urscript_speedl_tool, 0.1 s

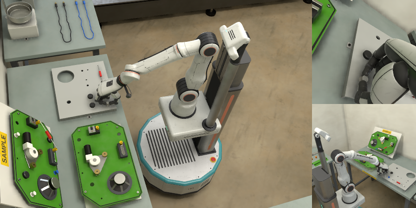R -130 1601 1162, 0 100 0, -100 0 -3, 3, tips 25 48 154, 26 81 157, 9 63 91, -14 58 81, -31 59 73. Base. Camera 1601, 8 80 59, 100 -9 0

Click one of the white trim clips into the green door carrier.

speedl(in_tool([0.004, 0.008, -0.068, 0.00, 0.00, 0.00]), a=5)
rq_move(255)
set_thumb([0.000, 0.000, 0.000])
set_index([0.000, 0.000, 0.000])
set_middle([0.000, 0.009, -0.015])
set_ring([0.004, 0.017, -0.003])
set_little([-0.005, 0.010, -0.006])
set_base([0.000, 0.000, 0.00])
